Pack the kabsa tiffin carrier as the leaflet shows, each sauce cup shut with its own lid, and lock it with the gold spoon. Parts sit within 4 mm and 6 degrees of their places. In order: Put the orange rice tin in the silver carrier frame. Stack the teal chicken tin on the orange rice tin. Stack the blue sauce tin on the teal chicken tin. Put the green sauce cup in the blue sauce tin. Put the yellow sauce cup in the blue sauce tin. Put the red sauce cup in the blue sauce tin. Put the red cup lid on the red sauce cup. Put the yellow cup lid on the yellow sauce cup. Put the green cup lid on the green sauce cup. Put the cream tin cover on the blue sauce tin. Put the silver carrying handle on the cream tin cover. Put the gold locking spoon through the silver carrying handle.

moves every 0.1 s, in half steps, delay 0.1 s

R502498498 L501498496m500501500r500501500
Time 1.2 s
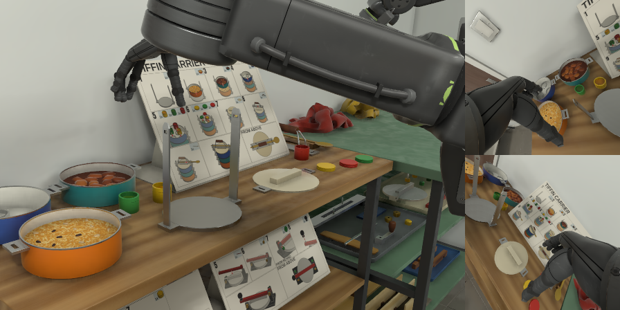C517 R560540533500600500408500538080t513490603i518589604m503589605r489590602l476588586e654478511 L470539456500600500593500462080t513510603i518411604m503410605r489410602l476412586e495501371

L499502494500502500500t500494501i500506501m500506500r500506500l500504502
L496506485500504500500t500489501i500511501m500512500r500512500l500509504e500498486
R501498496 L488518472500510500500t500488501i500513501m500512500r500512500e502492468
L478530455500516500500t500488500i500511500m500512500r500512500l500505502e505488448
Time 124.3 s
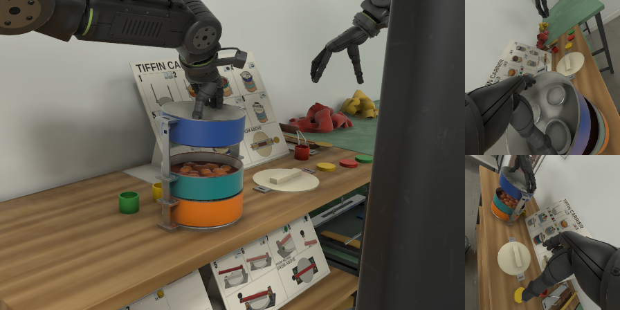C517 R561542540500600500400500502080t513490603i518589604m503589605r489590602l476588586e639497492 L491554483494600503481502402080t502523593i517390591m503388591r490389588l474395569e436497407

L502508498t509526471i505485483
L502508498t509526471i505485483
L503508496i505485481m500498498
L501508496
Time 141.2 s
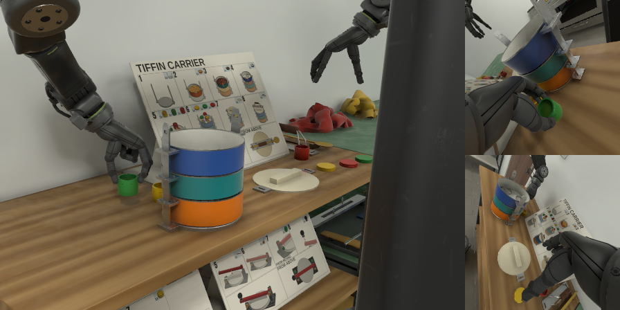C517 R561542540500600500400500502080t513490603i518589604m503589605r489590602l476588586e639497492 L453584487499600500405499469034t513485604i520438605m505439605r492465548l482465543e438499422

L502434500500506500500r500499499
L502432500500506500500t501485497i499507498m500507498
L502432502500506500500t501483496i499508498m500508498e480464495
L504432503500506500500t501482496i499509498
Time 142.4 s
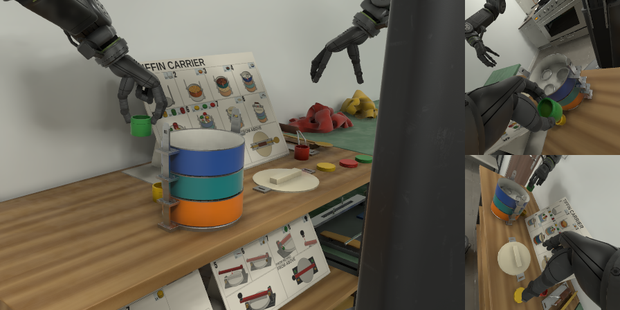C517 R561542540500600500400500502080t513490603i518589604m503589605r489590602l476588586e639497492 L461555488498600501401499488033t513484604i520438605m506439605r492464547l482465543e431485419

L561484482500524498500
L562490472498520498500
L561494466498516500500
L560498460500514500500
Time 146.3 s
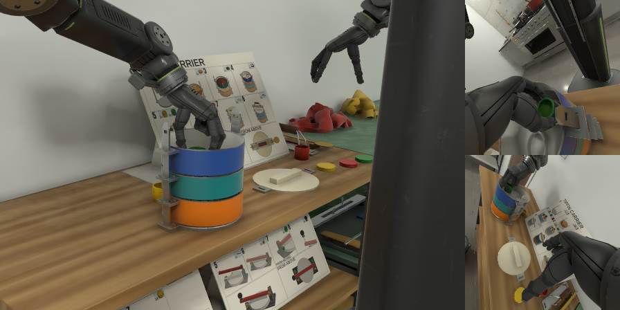C517 R561542540500600500400500502080t513490603i518589604m503589605r489590602l476588586e639497492 L487566474499600502401499516033t513484604i520438605m506439605r492464547l482465543e434492420

L502500498t502485497i499507499m500507498
L502502498t501488498i499506499m501506499
L501504496
L501504496
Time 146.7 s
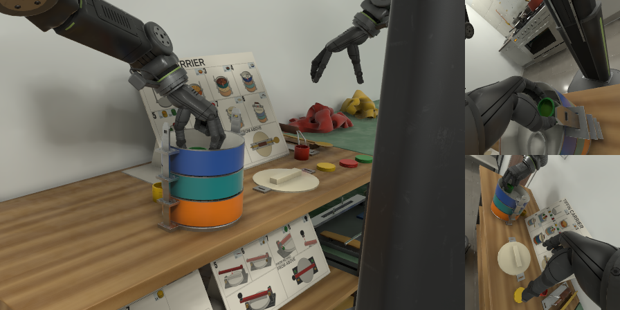C517 R561542540500600500400500502080t513490603i518589604m503589605r489590602l476588586e639497492 L487566474499600502401499516033t514484605i520438605m505439605r492464547l482465543e434493420

Lt500488498m500506498
L500502498
Lt500486497i499507499m500507498
Lt500484497i499508499
Lt500482496i499509499m500508498
Li499509498
hold
Lt500491498i499504499m500504499
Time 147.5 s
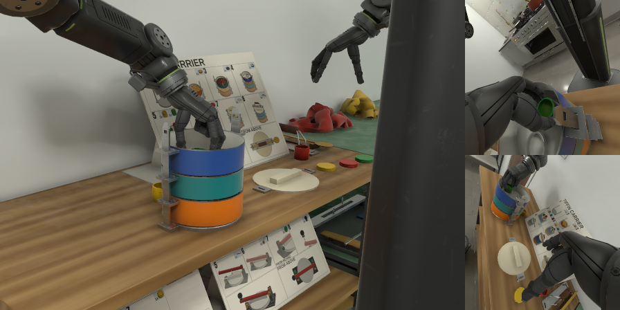C517 R561542540500600500400500502080t513490603i518589604m503589605r489590602l476588586e639497492 L487567474499600502401499516034t514485604i520438605m505439605r492464547l482465543e434493420

Lt501500500i500500501m500501500
Lt500501500i500499500m500499500
Lt500501500i500498500m500498500
Lt500502500i500498500m500498500
Lt500503500i500497500m500497500
Lt499506500i500495500m500494500r500500502l500501502
Lt499504500r500501503l501502503
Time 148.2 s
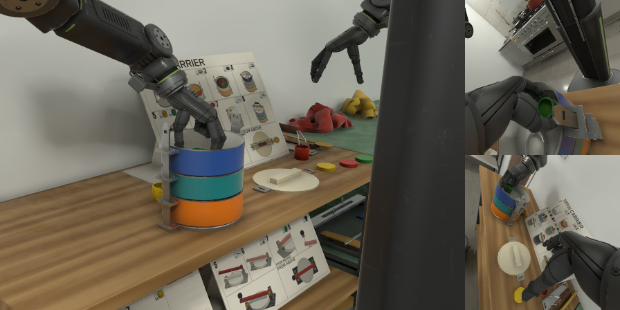C517 R561542540500600500400500502080t513490603i518589604m503589605r489590602l476588586e639497492 L487567474499600502401499516040t514488605i520435606m505435605r492464547l482465543e434493420

Lt499502500r500502506l501502505
Ll500500503
Lr500500503l500500503
Lr500500502
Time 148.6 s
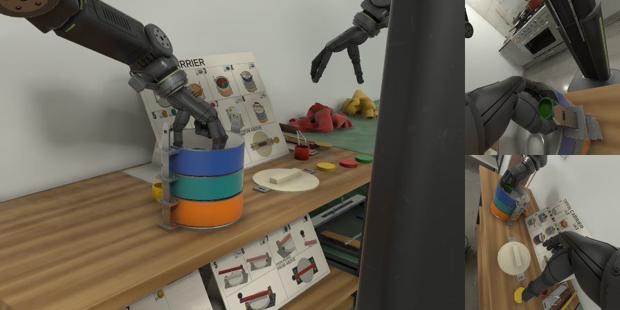C517 R561542540500600500400500502080t513490603i518589604m503589605r489590602l476588586e639497492 L487567474499600502401499516047t513491605i520431605m505431605r492466553l482467548e434493420

Lr500500503l500501502
Lr500500502l500500501
Lr500500501
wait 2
L500494498
L500490498
L502480498
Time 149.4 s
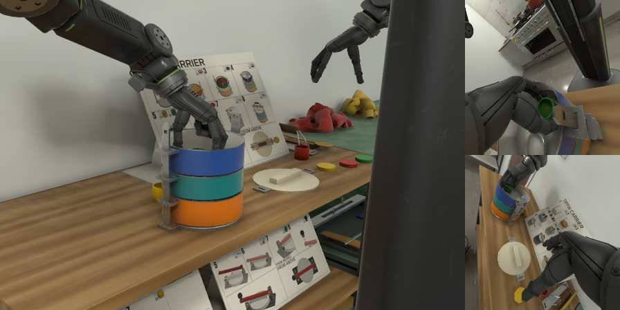C517 R561542540500600500400500502080t513490603i518589604m503589605r489590602l476588586e639497492 L487567474499600502401499516047t513491605i520431605m505431605r492466555l482467550e434493420

L502470500
L500458500
L498450500
L495448505498494500500
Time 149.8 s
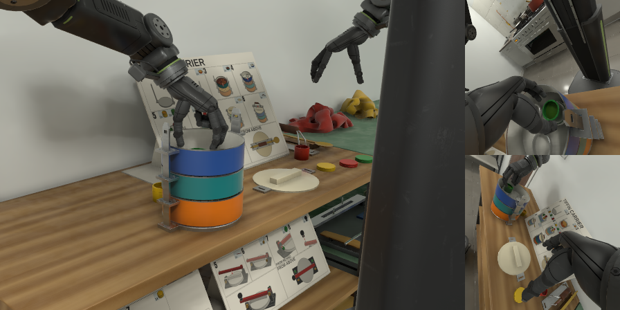C517 R561542540500600500400500502080t513490603i518589604m503589605r489590602l476588586e639497492 L487562475499600502401499516047t513491605i520431605m505431605r492466555l482467550e433491419

L492454515498488498500
L484464526498476498500
L475474535500468500500
L470482538500464500500
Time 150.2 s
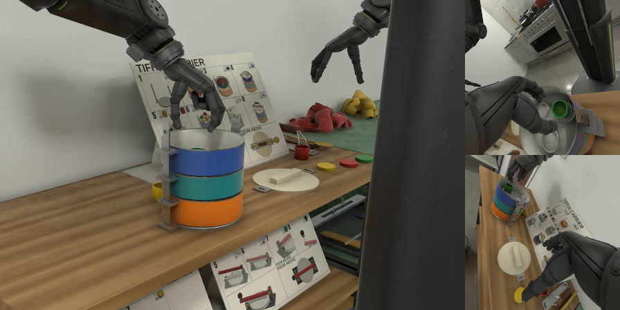C517 R561542540500600500400500502080t513490603i518589604m503589605r489590602l476588586e639497492 L485554477500600501400500507047t513491605i520431605m505431605r492466555l482467550e432488419

L472486540500462500500
L472490540498462498500
L472492542500460500500
L472496542500462500500
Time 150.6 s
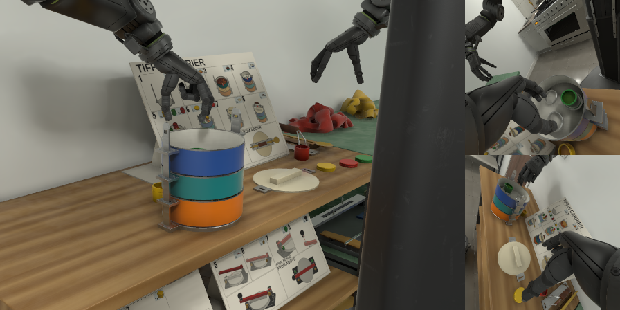C517 R561542540500600500400500502080t513490603i518589604m503589605r489590602l476588586e639497492 L480552485500600500401500485047t513491605i520431605m505431605r492466555l482467550e431486418

L472500540500462500500
L470506538500462500500e501496508
L468510538500460500500
L467514536502460500500
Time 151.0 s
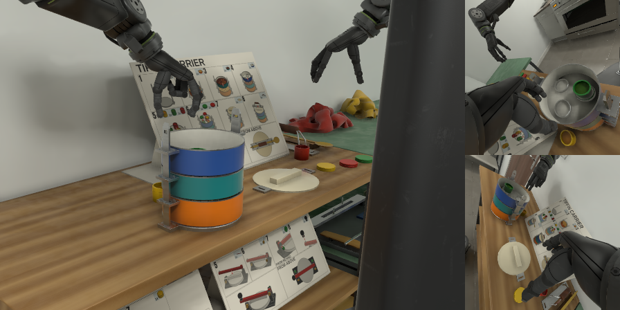C517 R561542540500600500400500502080t513490603i518589604m503589605r489590602l476588586e639497492 L475553492500600499407500463047t513491605i520431605m505431605r492466555l482467550e431486419

L467518536502462500500
L469522532502462500500
L476526527502464500500
L481534520500472502500
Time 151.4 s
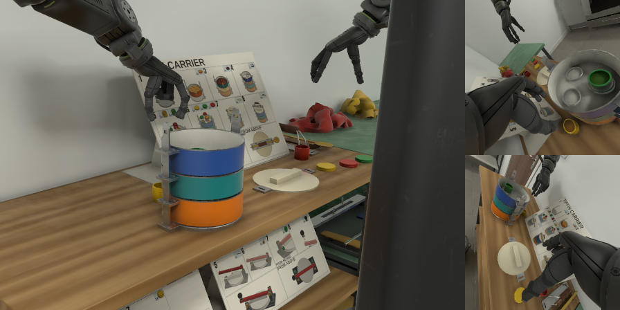C517 R561542540500600500400500502080t513490603i518589604m503589605r489590602l476588586e639497492 L470555498501600500416500446047t513491605i520431605m505431605r492466555l482467550e432487420

L488540514500482502500
L495548509
L499554504502496500500
L502562500
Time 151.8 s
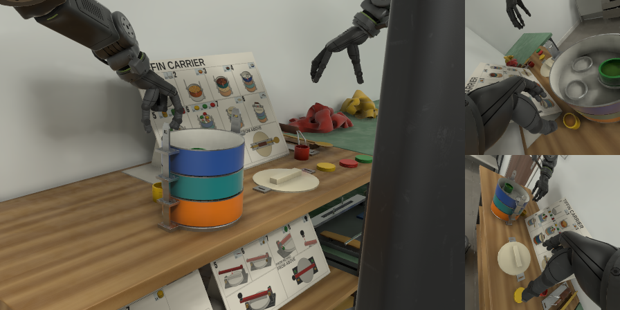C517 R561542540500600500400500502080t513490603i518589604m503589605r489590602l476588586e639497492 L467563501500600499424500435047t513491605i520431605m505431605r492466555l482467550e433490421

L504566499
L504566499
L502566498
L502564498
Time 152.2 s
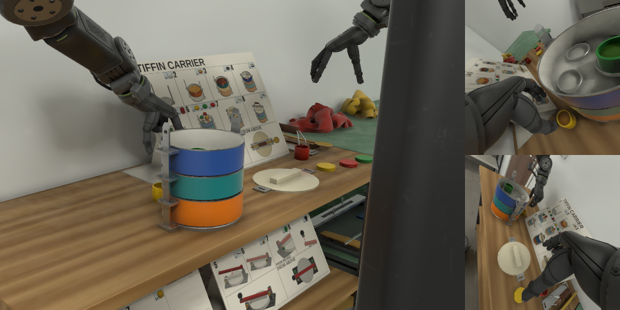C517 R561542540500600500400500502080t513490603i518589604m503589605r489590602l476588586e639497492 L468574501501600500424500435047t513491605i520431605m505431605r492466555l482467550e437496423

L502562498
L500554498
L499546496
L500532498
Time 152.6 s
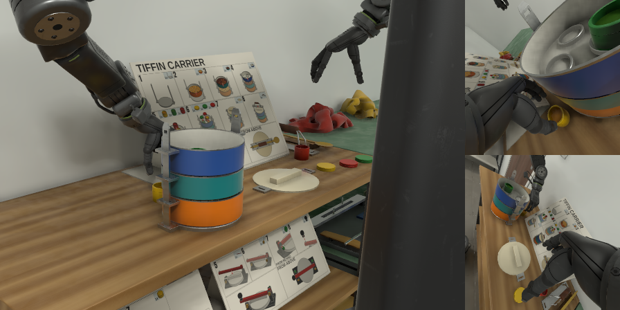C517 R561542540500600500400500502080t513490603i518589604m503589605r489590602l476588586e639497492 L468584501501600500424500435047t513491605i520431605m505431605r492466555l482467550e441502425

L502520500
L502510500
hold
hold
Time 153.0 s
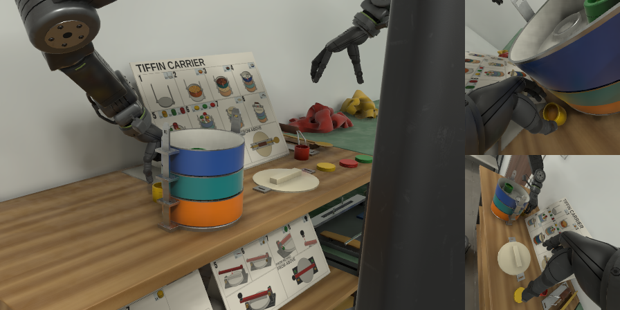C517 R561542540500600500400500502080t513490603i518589604m503589605r489590602l476588586e639497492 L468588501500600500424500435047t513491605i520431605m505431605r492466555l482467550e444504426

hold
L500500498t500502500i500497500m500497500
L500504498t500503500i500496500
L500508498i500497500m500497500
L500512498
L500514498
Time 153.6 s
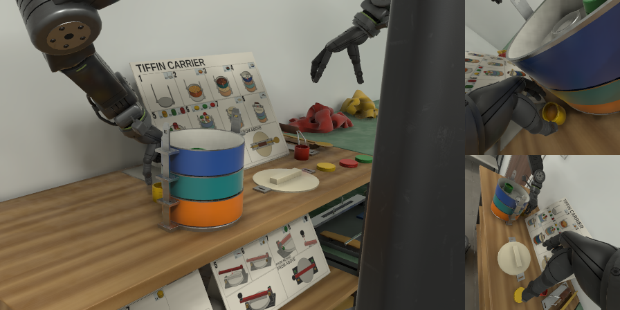C517 R561542540500600500400500502080t513490603i518589604m503589605r489590602l476588586e639497492 L468589501500600500424500435053t513493605i520428606m505428605r492466555l482467550e444505426

L500516498
L500516498e508506513
L500516498
L500512500
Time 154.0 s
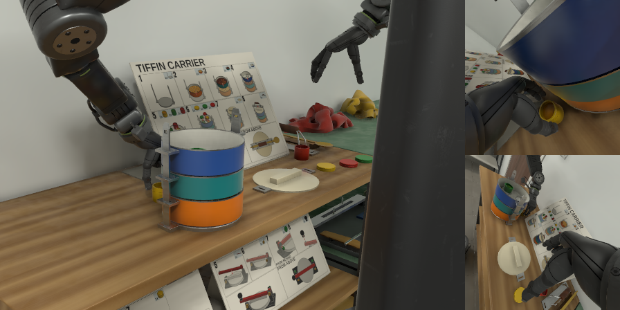C517 R561542540500600500400500502080t513490603i518589604m503589605r489590602l476588586e639497492 L467592501500600500424500435054t513494605i520428606m505428605r492466555l482467550e446507427

L500508500
L500504498
hold
hold
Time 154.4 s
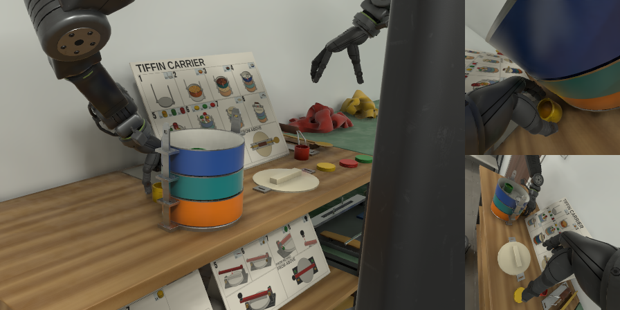C517 R561542540500600500400500502080t513490603i518589604m503589605r489590602l476588586e639497492 L467594502500600500424500435054t513494605i520428606m505428605r492466555l482467550e446507428

hold
Lt500495500i500504500m500505500
hold
Lt500495500i500504500m500505500
Lt500496500i500505500m500505500
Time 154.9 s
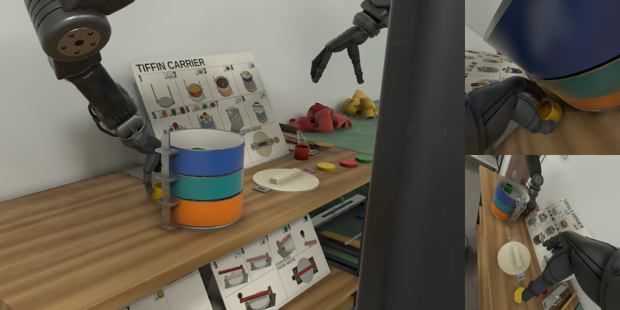C517 R561542540500600500400500502080t513490603i518589604m503589605r489590602l476588586e639497492 L467594502500600500424500435046t513490605i520431606m505432605r492466555l482467550e447507428

Lt500496500i500505500m500505500
Lt500496500i500505500m500505500
Lt500496500i500506500m500505500
Lt500496500i500506500m500505500
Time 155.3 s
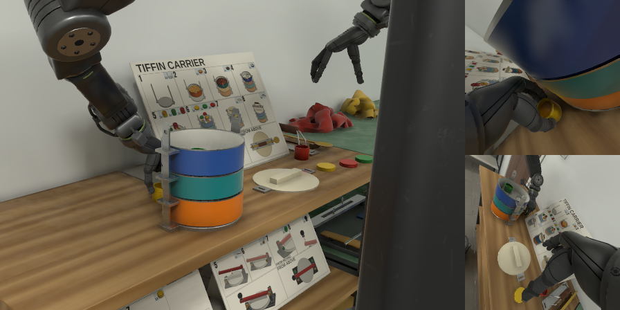C517 R561542540500600500400500502080t513490603i518589604m503589605r489590602l476588586e639497492 L467594502500600500424500435037t513486605i520437606m505437605r492466555l482467550e446507428

Lt500501500i500506500m500500499
Lt500495499i500502499m500502499
Lt501487498i499504499m500505499r500500498l501500499
Lt501480496i499507498m500508498l501500498
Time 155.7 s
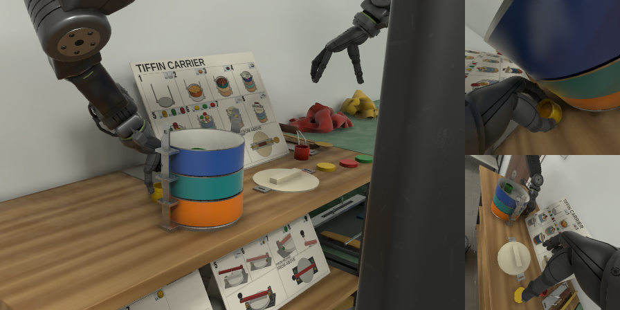C517 R561542540500600500400500502080t513490603i518589604m503589605r489590602l476588586e639497492 L467594502500600500424500435035t513487605i520440606m505438605r492466555l482467550e446507428

Lt501481496i499508498m500509497r500500497
Lt501481496i499510498m500510497l500500498
Lr500500498l500500498
L502496498r500500498
L502492498r500500498l500500498
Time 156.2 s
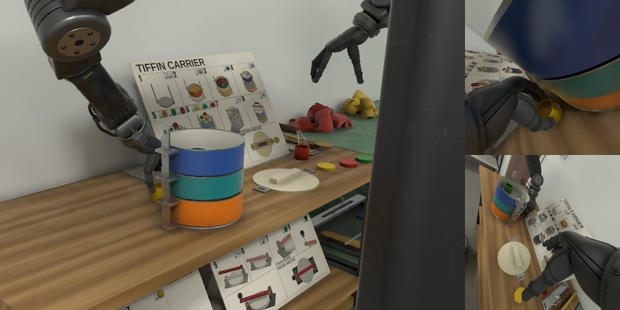C517 R561542540500600500400500502080t513490603i518589604m503589605r489590602l476588586e639497492 L467594502500600500424500435032t513485604i520440605m506439605r492466552l482467547e446507428

L502486498
L502480498t502481496r500500498l500499498
L502476500
L500474500
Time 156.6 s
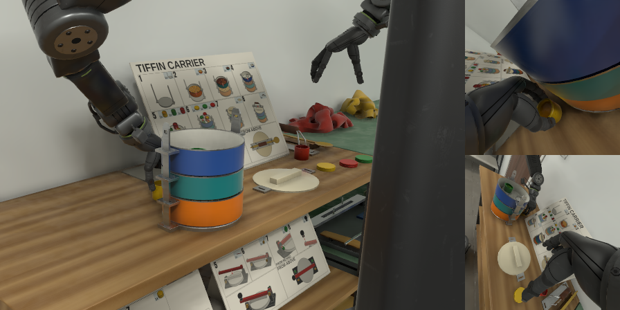C517 R561542540500600500400500502080t513490603i518589604m503589605r489590602l476588586e639497492 L467593502500600500424500435032t513485605i520440605m506439605r492466550l482467545e445506428

L500474500r499499498l500499499
L500474498
L500478498
L500484498
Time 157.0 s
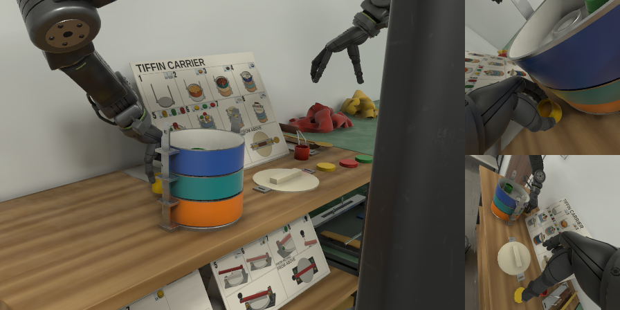C517 R561542540500600500400500502080t513490603i518589604m503589605r489590602l476588586e639497492 L467588502500600500424500434032t513485605i520440605m506439605r491465548l482465543e443504427

L500490500
Lr500499499
hold
hold
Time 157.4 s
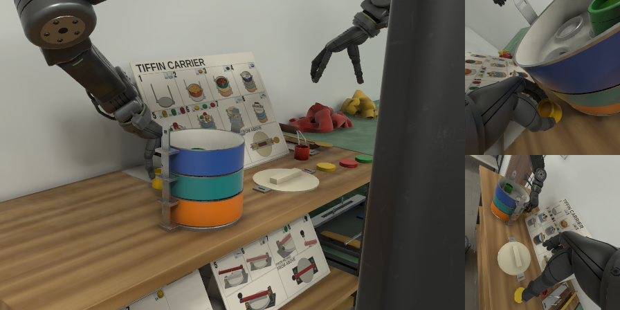C517 R561542540500600500400500502080t513490603i518589604m503589605r489590602l476588586e639497492 L467587502500600500424500435032t513485605i520440605m506439605r491465547l482465543e442503426

L503494496
L501488496
L501480494
L499472496
L501460496
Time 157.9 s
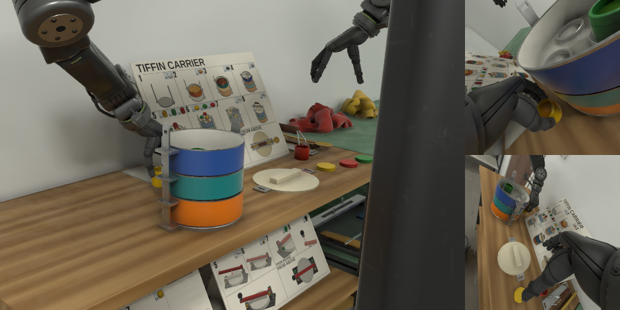C517 R561542540500600500400500502080t513490603i518589604m503589605r489590602l476588586e639497492 L467585502500600500424500435032t513485605i520440605m506439605r491464547l482465543e442502426

L498450498
L501442496
L501434496
L503432496502500502500
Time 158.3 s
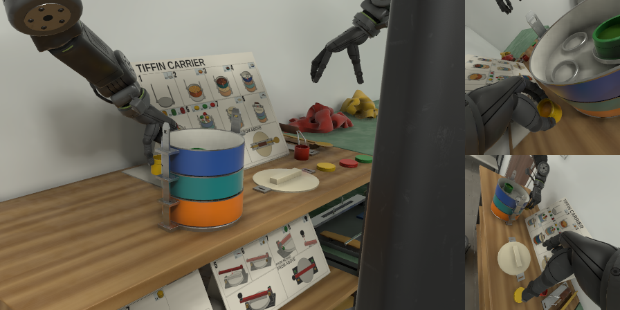C517 R561542540500600500400500502080t513490603i518589604m503589605r489590602l476588586e639497492 L467578501500600500424500434032t513485605i520440605m506439605r491464547l482465543e438498424

L505430497
L504430499
L504430499e480464495
L506436497
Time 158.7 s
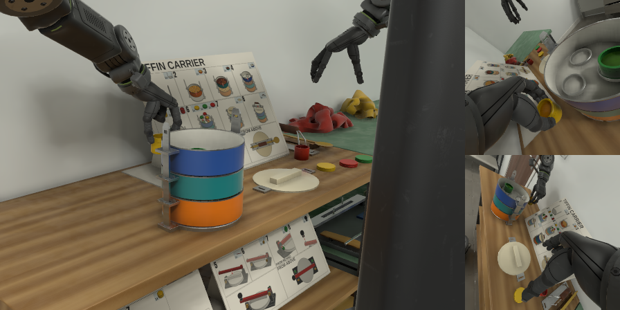C517 R561542540500600500400500502080t513490603i518589604m503589605r489590602l476588586e639497492 L467568501499600501425500434032t513485605i520440605m506439605r491464547l482465543e434492421

L507442495
L513450494500492500500
L519458493500484500500
L528468490500476500500
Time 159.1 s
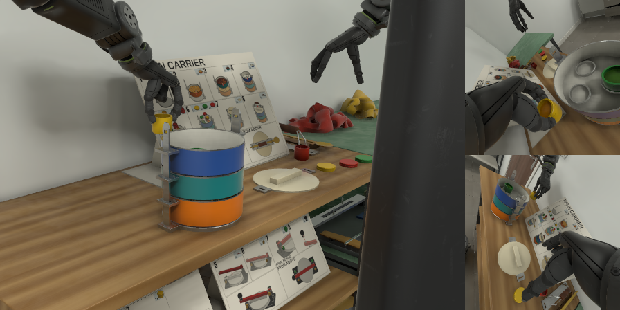C517 R561542540500600500400500502080t513490603i518589604m503589605r489590602l476588586e639497492 L468557501499600501425500434032t513485605i520440605m506439605r491464547l482465543e432487420

L536478485500470500500
L541486484500468498500
L543490482500466498500
L543494482500466498500
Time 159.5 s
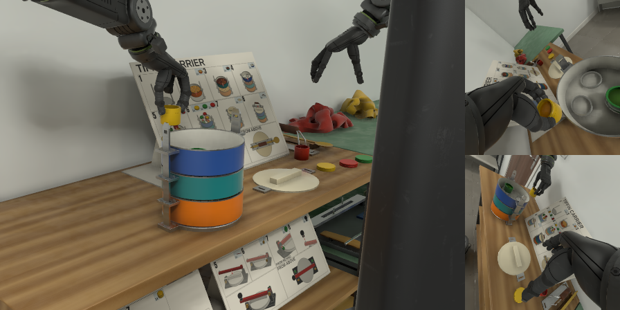C517 R561542540500600500400500502080t513490603i518589604m503589605r489590602l476588586e639497492 L473552499498600501437499423032t513485605i520440605m506439605r491464547l482465543e430485417

L543496480500466500500
L545496480500466500500
L545498480500466500500
L545500480502466500500
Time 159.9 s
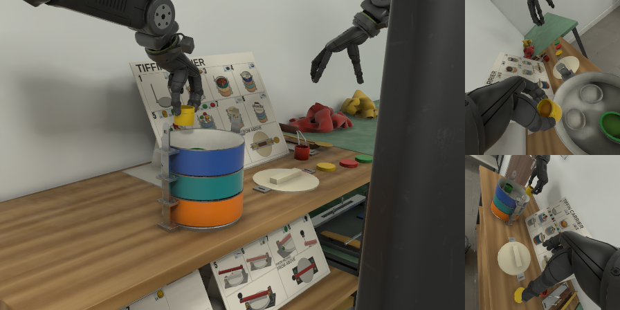C517 R561542540500600500400500502080t513490603i518589604m503589605r489590602l476588586e639497492 L479552496498600500451499413032t513485605i520440605m506439605r491464547l482465543e431487415

L543502480502464500500
L543502480500464500500
L543502480500464500500
L544500478500466500500t503481496m499510497r500499500
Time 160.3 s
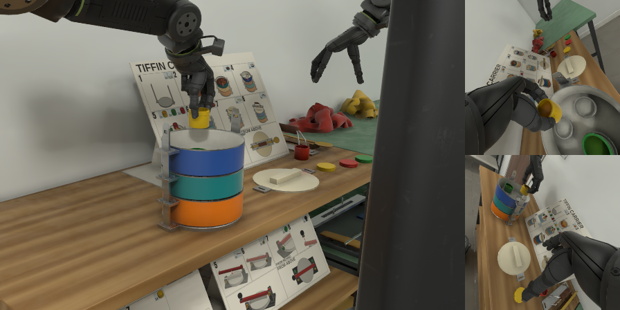C517 R561542540500600500400500502080t513490603i518589604m503589605r489590602l476588586e639497492 L487552493498600500469500405032t513485605i520440605m506439605r491464547l482465543e434493414

L544502478500466500500
L542504478500466500500
L537510479502466500500
L531518484500466500500
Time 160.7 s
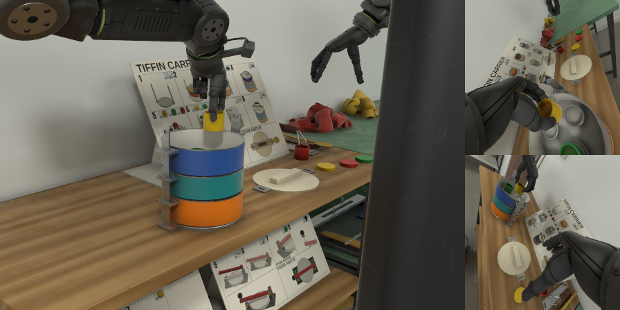C517 R561542540500600500400500502080t513490603i518589604m503589605r489590602l476588586e639497492 L495552490499600500492500400032t515485605i520440605m505440605r491464547l482465543e438500414

L524528489500466500500t500480495e535544509
L513536494500468500500
L507540495500470500500
L503538496500474502500
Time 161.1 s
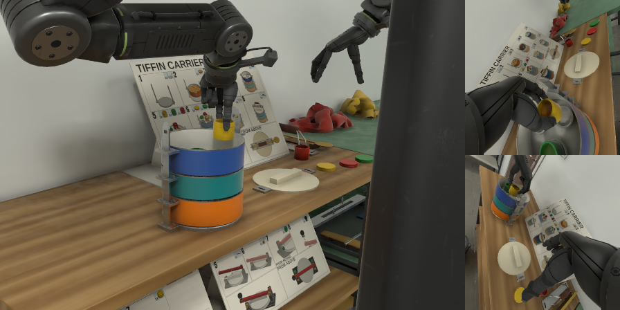C517 R561542540500600500400500502080t513490603i518589604m503589605r489590602l476588586e639497492 L499556488499600500512500401032t514485605i520440605m505440605r491464547l482465543e444508415

L503534496500478502500t500481496
L502524498500486502500
L502516498500490500500
L502508498
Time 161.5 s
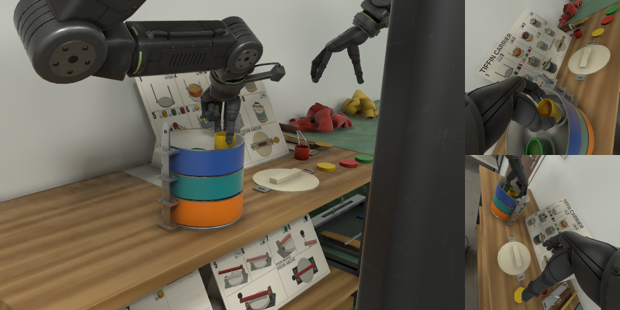C517 R561542540500600500400500502080t513490603i518589604m503589605r489590602l476588586e639497492 L499562488498600499525500403032t514485605i520440605m505440605r491464547l482465543e448513415

hold
hold
Lt499481496i499508498
hold
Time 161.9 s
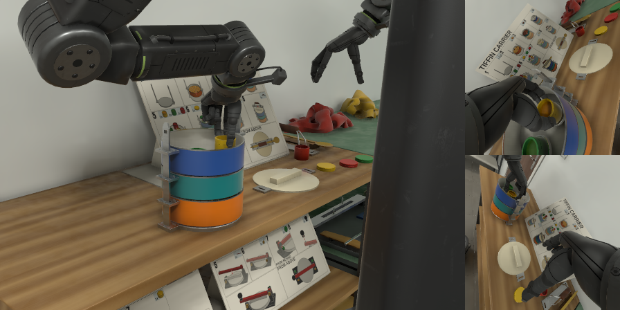C517 R561542540500600500400500502080t513490603i518589604m503589605r489590602l476588586e639497492 L500564488499600499527500404032t514485605i520440605m505440605r491464547l482465543e449514415

hold
L498500498
hold
L496502499
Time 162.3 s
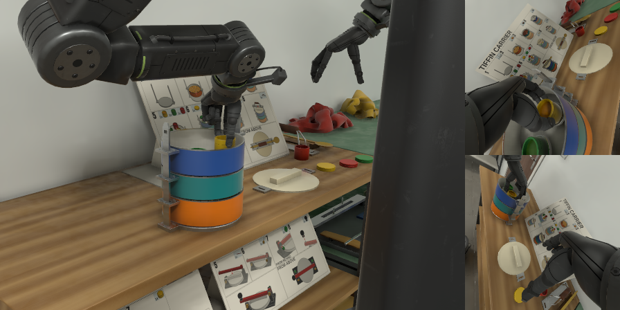C517 R561542540500600500400500502080t513490603i518589604m503589605r489590602l476588586e639497492 L500564488499600499527500404032t512485605i520441605m505440605r491464547l482465543e449514415

L496502499
L496504499
L498506500
L500506498
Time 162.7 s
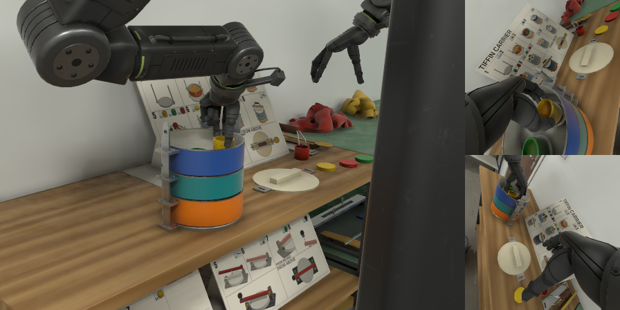C517 R561542540500600500400500502080t513490603i518589604m503589605r489590602l476588586e639497492 L499564488499600499527500404032t512485605i520441605m505440605r491464547l482465543e449513415

L502506498
L500504498
L500504498
hold
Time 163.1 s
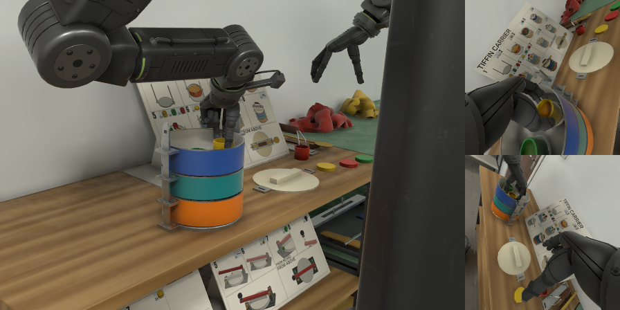C517 R561542540500600500400500502080t513490603i518589604m503589605r489590602l476588586e639497492 L499565488499600499527500404032t512485605i520441605m505440605r491464547l482465543e449514415

hold
hold
L501500496t502480495
hold
L500504498
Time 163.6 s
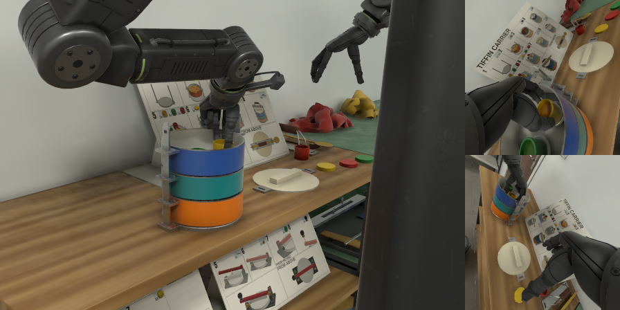C517 R561542540500600500400500502080t513490603i518589604m503589605r489590602l476588586e639497492 L499566488499600499527500404032t512485605i520441605m505440605r491464547l482465543e449514415

L502504500
L502506500
hold
hold
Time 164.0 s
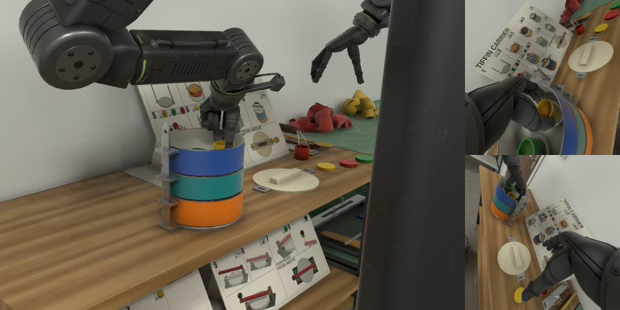C517 R561542540500600500400500502080t513490603i518589604m503589605r489590602l476588586e639497492 L499567488499600499527500404032t513484604i520440605m505439605r491464547l482465543e450514415

hold
Lt500490498i499504499m500505498
Lt500501500i500501500m500501500
Li500499500m500499500
Lt500501500i500498500m500498500
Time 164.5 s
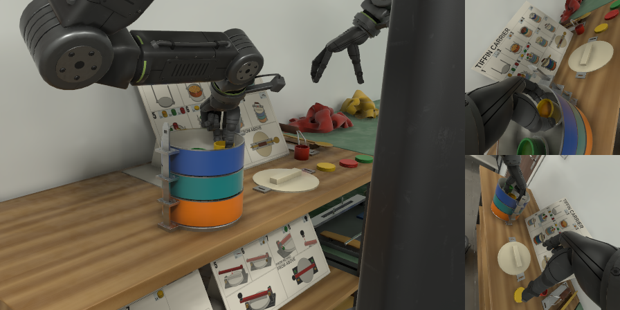C517 R561542540500600500400500502080t513490603i518589604m503589605r489590602l476588586e639497492 L499567488499600500527500404034t513486604i520440605m505439605r491464547l482465543e450514415

Lt500501500i500497500m500497500
Lt500502500i500497500m500497500
Lt500505500i500493500m500494500r500502502l500500501
Lt500503500r500501503l501502503
Lr500502506l500502504
Lr500500504l500501502
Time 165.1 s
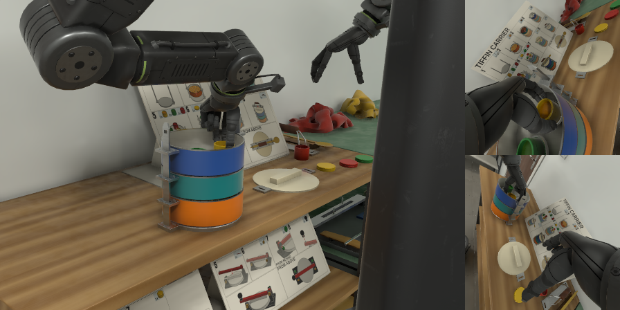C517 R561542540500600500400500502080t513490603i518589604m503589605r489590602l476588586e639497492 L499567488499600499527500404045t513491605i520433605m505432605r492465549l482466544e450514415

Lr500500502l500500501
Lt500499500r500500502l500500501
Lm501500500
Ll500500501
Lr500500502l500500501
Ll500500501
Ll500500501
L500494498l501500502
